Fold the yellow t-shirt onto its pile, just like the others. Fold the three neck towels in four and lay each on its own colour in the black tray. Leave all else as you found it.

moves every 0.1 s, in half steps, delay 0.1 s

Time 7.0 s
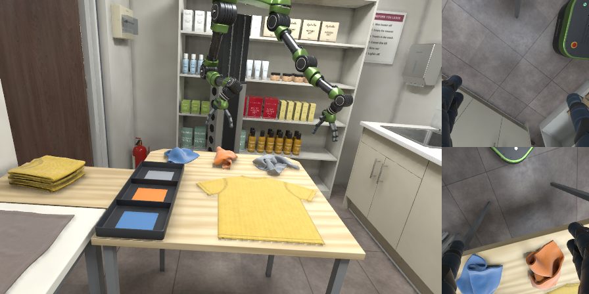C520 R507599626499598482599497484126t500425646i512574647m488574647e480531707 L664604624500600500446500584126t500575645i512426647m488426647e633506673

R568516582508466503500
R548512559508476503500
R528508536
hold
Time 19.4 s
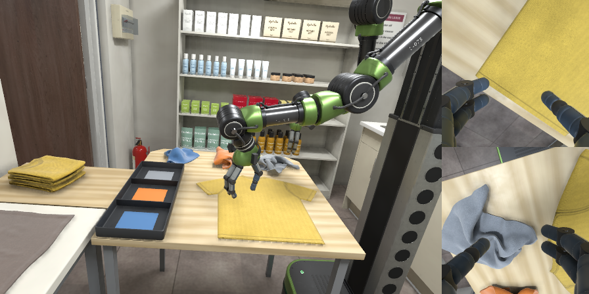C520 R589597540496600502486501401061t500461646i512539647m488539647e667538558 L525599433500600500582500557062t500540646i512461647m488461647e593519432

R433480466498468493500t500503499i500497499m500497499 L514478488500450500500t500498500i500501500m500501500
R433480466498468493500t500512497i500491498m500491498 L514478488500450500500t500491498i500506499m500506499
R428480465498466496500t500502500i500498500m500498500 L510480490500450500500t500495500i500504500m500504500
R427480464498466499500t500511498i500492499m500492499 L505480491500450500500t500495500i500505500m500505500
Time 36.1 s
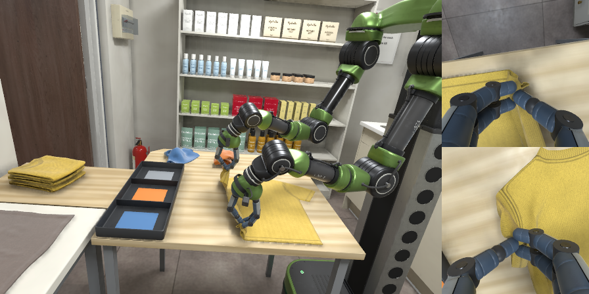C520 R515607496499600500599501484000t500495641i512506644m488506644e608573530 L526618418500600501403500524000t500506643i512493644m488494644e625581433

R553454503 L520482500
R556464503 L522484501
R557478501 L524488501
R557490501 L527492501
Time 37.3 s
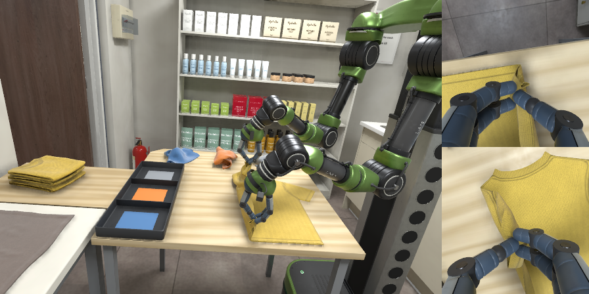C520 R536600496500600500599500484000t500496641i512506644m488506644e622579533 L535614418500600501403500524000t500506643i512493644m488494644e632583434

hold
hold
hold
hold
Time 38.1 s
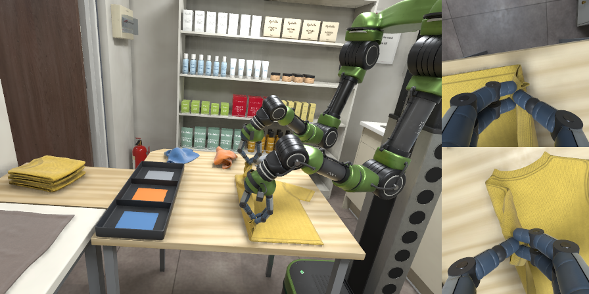C520 R536600496500600500599500484000t500496641i512506644m488506644e622579533 L534614418500600501403500524000t500506643i512493644m488494644e632583434

hold
hold
hold
hold
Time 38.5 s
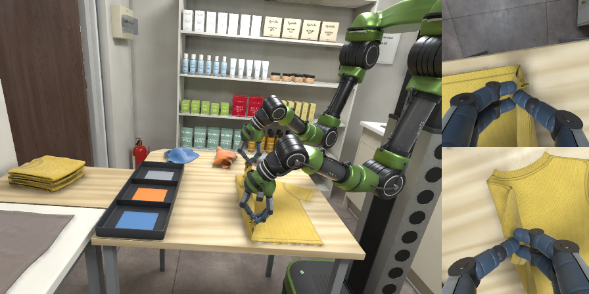C520 R536600496500600500599500484000t500496641i512506644m488506644e622579533 L534614418500600501403500524000t500506643i512493644m488494644e632583434

hold
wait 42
R509508502 L502506501
R516518502 L503512500
R523526500 L503518500
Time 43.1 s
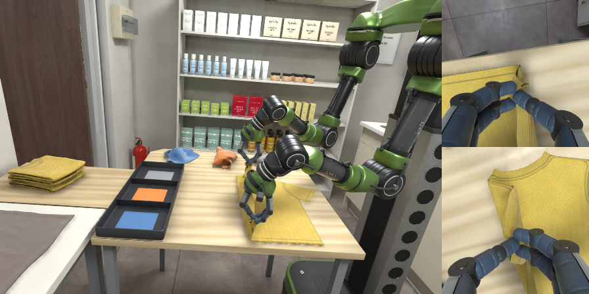C520 R537601496500600500599500484000t500496641i512506644m488506644e622579533 L534615418500600501403500524000t500506643i512493644m488494644e632583434

R526528500 L503518500
R527528501 L500518500
R527530501 L500518500
R529532502 L500518500
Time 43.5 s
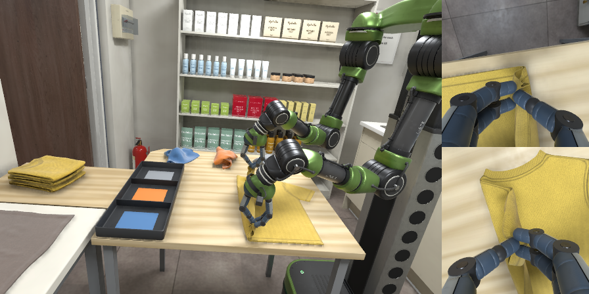C520 R540605496500600500599500484000t500496641i512506644m488506644e626580535 L534618418500600501403500524000t500506643i512493644m488494644e633583435

R529534502 L502516501
R529536502 L500514500
R526538502 L500514500
R526538502 L500516500
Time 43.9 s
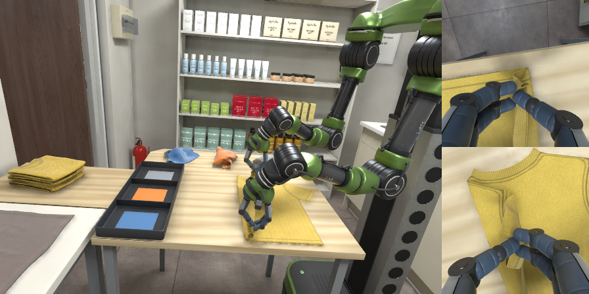C520 R544611496500600500599500484000t500496641i512506644m488506644e630582537 L534621418500600501403500524000t500506643i512493644m488494644e633583435

R526538502 L500516500
R524538501 L500516500
R522538501 L500514500
R519536502 L500514500
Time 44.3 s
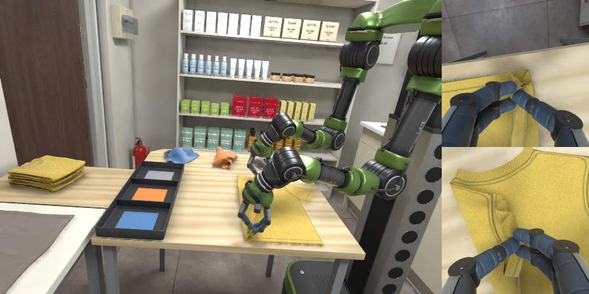C520 R548617496500600500599500484000t500496641i512506644m488506644e634583539 L534623418500600501403500524000t500506643i512493644m488494644e633583435

R517536501 L500514500
R517536501 L503514500
R517534501 L503514500
R514526501
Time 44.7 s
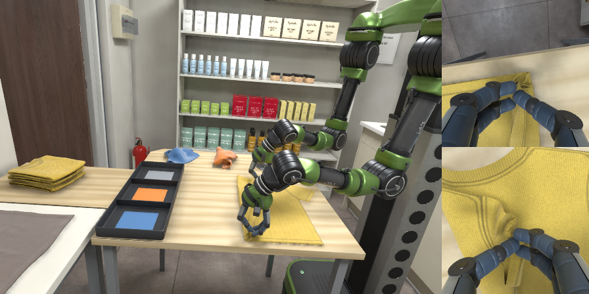C520 R550622496500600500599500484000t500496641i512506644m488506644e637583541 L534626418500600501403500524000t500506643i512493644m488494644e633583435

hold
hold
hold
hold
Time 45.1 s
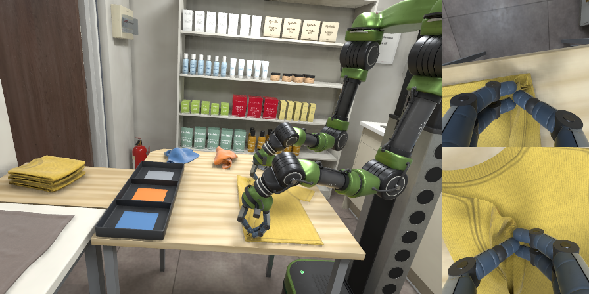C520 R552625496500600500599500484000t500496641i512506644m488506644e639584542 L534627417500600501403500524000t500506643i512493644m488494644e634583435

R487474500 L496492502
R473450499 L492484501
R460428499 L484476501
R454420500 L483476499
R452418503 L483474499
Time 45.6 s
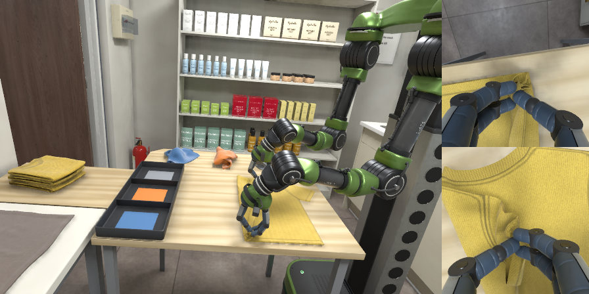C520 R548620496500600500599500484000t500496641i512506644m488506644e636583540 L533625418500600501403500524000t500506643i512493644m488494644e633583434

R451422505 L483476499
R449440504 L483482499
R448458503 L480488500
R447474500 L480494500
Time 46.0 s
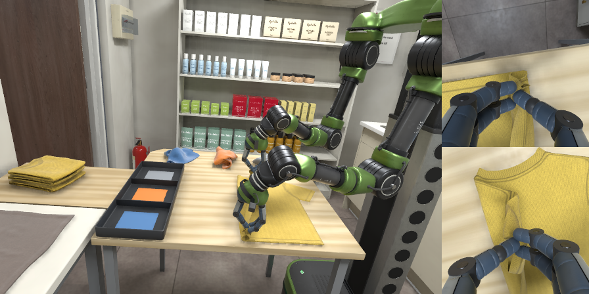C520 R540608496500600500599500484000t500497641i512506644m488506644e628581536 L530622417500600501403500524000t500506643i512493644m488494644e629582434

R446480498 L480496500
R444484500 L480496500
R445484503 L482496501
R445486503 L482498501
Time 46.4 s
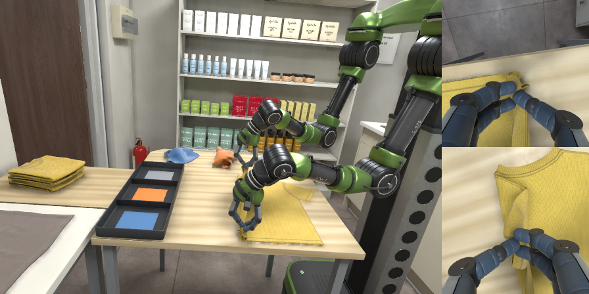C520 R532604496500600500599500484000t500497641i512506644m488506644e620578533 L526621417500600501403500524000t500506643i512493644m488494644e626581433

R449488501 L482496501
R463492502 L484496501
hold
hold
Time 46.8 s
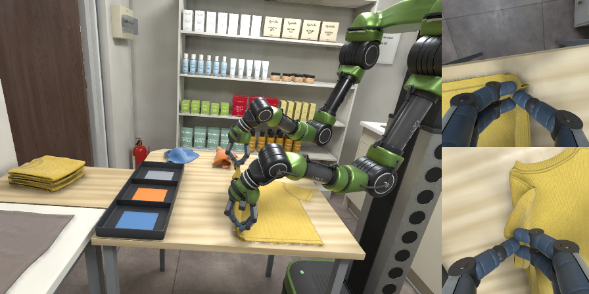C520 R523603496500600500599500484000t500497641i512506644m488506644e613575531 L523621417500600501403500524000t500506643i512493644m488494644e623580433

L502498501
R502496501
hold
hold
